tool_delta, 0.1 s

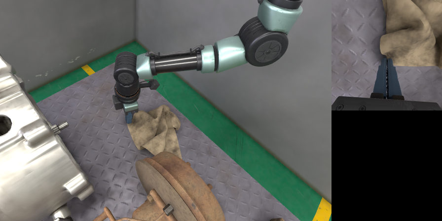R -41 587 327, 0 100 0, 38 0 -93, 1. Camera 600, 13 84 53, 99 -15 0

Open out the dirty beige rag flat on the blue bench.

R501500503500500500499
